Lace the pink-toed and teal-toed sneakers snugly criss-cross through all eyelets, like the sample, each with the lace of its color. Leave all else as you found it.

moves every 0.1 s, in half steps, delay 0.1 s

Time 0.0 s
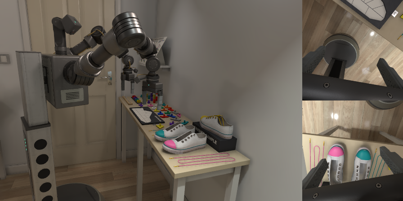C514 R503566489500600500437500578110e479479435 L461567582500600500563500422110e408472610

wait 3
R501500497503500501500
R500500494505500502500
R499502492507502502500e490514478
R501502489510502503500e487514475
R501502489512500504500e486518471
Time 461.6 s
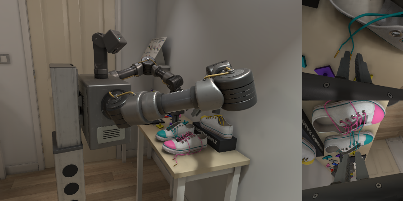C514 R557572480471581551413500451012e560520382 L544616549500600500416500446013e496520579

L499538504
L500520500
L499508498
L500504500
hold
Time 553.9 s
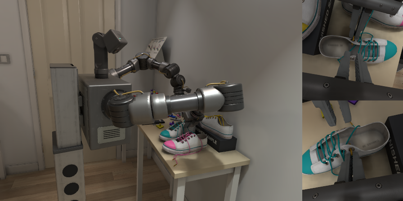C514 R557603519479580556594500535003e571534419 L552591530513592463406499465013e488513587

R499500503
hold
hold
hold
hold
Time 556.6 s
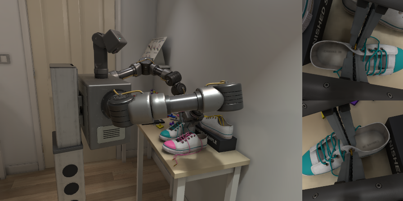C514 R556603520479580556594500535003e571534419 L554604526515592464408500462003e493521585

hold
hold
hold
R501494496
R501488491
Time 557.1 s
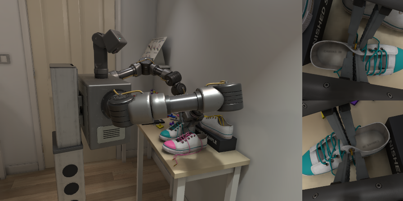C514 R556603519479580556594500535012e571534419 L554604526515592464408500462003e493521585

R509474484 L499500503505498502500
R521456476 L497504510515496506500
R538438468 L494510513525492512500
R552424466e486452467 L493514511537490517509
R554430471 L494518508543490519500
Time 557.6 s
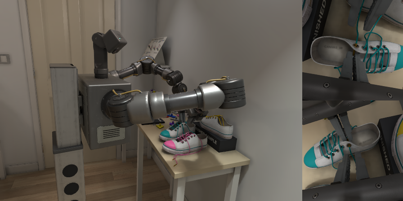C514 R561594514479580556594500535012e570529414 L553605528511596475409500459004e495519581

R542446479 L494520506543492519500
R526470489 L496516506533494516500e530488407
Le515494446
L499504503
hold
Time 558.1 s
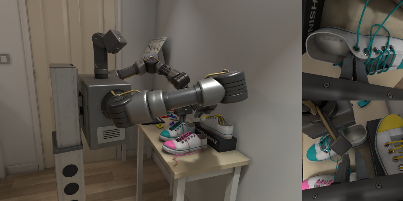C514 R569584510479580556594500535012e568523410 L552608529500600501411500454004e502515560

R498498501
hold
hold
hold
hold
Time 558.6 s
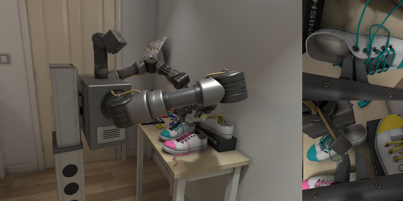C514 R569584511479580556594500535012e568523410 L552608529500600500411500454004e502515560

hold
hold
L499502498
hold
hold
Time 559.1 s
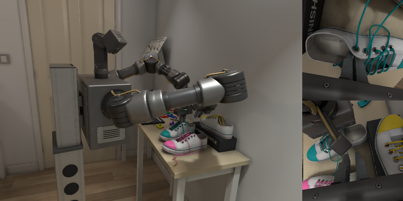C514 R569584511479580556594500535012e568523410 L552608529500600500411500454004e502515560

hold
R501498497496510508500 L500500500500500500490
R502496493493522517500 L500500500503500501500
R502492487488542532500 L499504504510498505500
R504490480483558544500 L503508509520496510500
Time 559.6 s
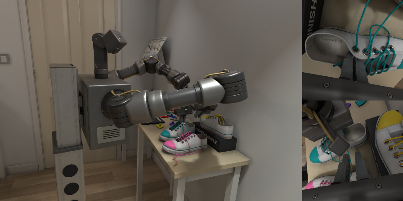C514 R569584510478580556596508526012e568523409 L552608529499600501411500454003e503515559

R505486477479568549500 L513512514526492514500
R504486475476572553500 L527508516528492514500
R505486477476572553500 L534492520517494501500
R503488478476572553500e499502485 L536474524507500483500
R501486478476572553500 L531462534497508461500
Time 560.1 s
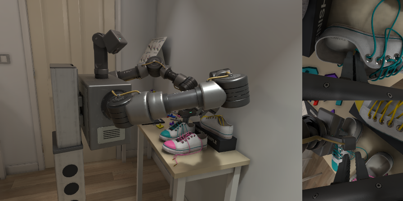C514 R571581504476580554582546468012e568525406 L557609532493598518414503450003e507518542

R502484480476572553500 L522458541495514449500
R503486478475574551500 L510470554498516450500
R503488478475572551500 L497488566505514465500e456468589
R504488475473572551500 L480522570512510485500
R506488475473572551500 L468544568518506504500
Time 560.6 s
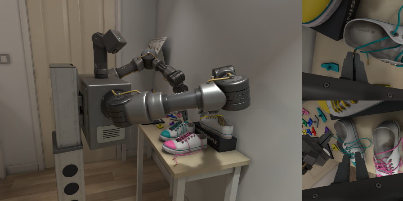C514 R571578499474580553524559423012e568526402 L560603545528595517415532459003e498509564

R507486477473572551500 L459558567524504521500
R505486477473572551500 L457550572527502535500
R505486477472572550500 L453532579529504547500e528538469
R503486478471572550500e497496492 L452514582528504552500
R503488478471572550500e497494492 L460510562520504546500
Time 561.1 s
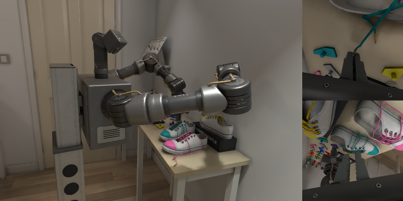C514 R573574493471581552452535419012e568528400 L550613563506593536407518468003e501514564

R503486478473568545500e494486489 L475516532507502533500
R502490482478554535500e494486489 L494528494495502516500
R502492487485536524500 L505536471487502505500
R501496496492518513500 L507536472486500496500
L503530484488500496510
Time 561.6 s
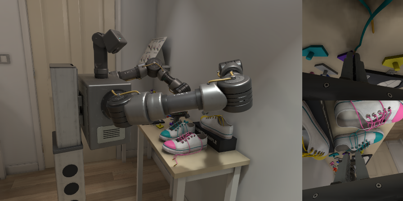C514 R573572489470581550415501447012e567526398 L547619565489592536404500471003e506521558

L501516496
R498500501500500500500
hold
hold
L500488500
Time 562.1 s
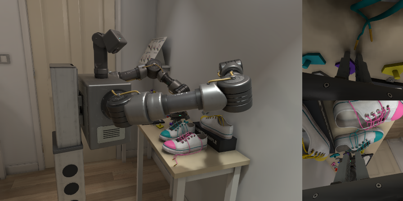C514 R573572489469581550414500448012e567526398 L547622564490594533404500471013e505523560

L501476497497498499500
L501464483492488494500
L498460463481478487500
L497468442468462481500
L495482430459454478500
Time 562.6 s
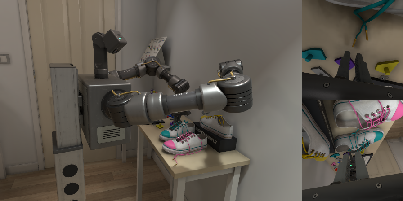C514 R573572489469581550415500448012e567526398 L547615560493597524408503462013e503519563

L498494437463458483500
L498496456471472489500
L500498475484486495500
hold
hold
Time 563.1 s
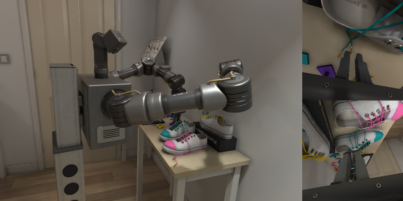C514 R573572489469581550415500448012e567526398 L547614548500600500421500439013e497520577

hold
hold
hold
hold
hold
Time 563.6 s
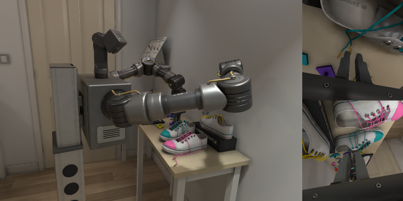C514 R573572489469581550415500448012e567526398 L547614548500600500421500439013e497521577

hold
hold
hold
hold
L490524514500486500500
